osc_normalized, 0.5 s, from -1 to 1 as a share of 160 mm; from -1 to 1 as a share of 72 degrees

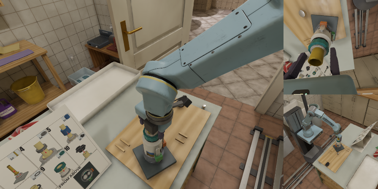R 545 102 212, 0 0 -100, -99 14 0, 67. Camera 411 306 603, 50 -54 -68, -79 -61 -9

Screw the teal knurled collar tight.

[0.010, -0.106, -0.004, -0.001, -0.002, 0.411, -0.87]
